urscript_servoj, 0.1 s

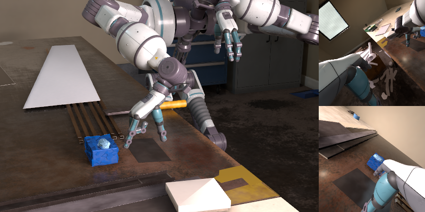R joints -31 135 45 82 76 -82 119, 851 -497 815, 0 0 -100, 13 -99 0, 82, tips 22 -11 153, 21 128 153, 8 54 92. L joints 125 20 -66 124 63 -115 90, 596 -79 1033, 0 0 -100, -100 0 0, 119, tips 21 14 152, 30 -130 154, 6 -130 154. Torso joints 282. Camera 2445 -1016 1469, -90 32 -30, 34 94 0
servoj([-0.5383, 2.3484, 0.7929, 1.4392, 1.3271, -1.4260, 2.0736]) # right
rq_move(80) # right
set_thumb([0.022, -0.011, 0.153]) # right
set_index([0.021, 0.128, 0.153]) # right
set_middle([0.008, 0.054, 0.092]) # right
servoj([2.1837, 0.3564, -1.1492, 2.1653, 1.1049, -2.0123, 1.5677]) # left
rq_move(0) # left
set_thumb([0.021, 0.014, 0.152]) # left
set_index([0.030, -0.130, 0.154]) # left
set_middle([0.006, -0.130, 0.154]) # left
set_torso([0.282])

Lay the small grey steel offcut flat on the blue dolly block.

servoj([-0.5190, 2.3190, 0.7819, 1.4773, 1.2785, -1.3655, 1.9889]) # right
rq_move(76) # right
set_thumb([0.021, -0.014, 0.152]) # right
set_index([0.022, 0.130, 0.153]) # right
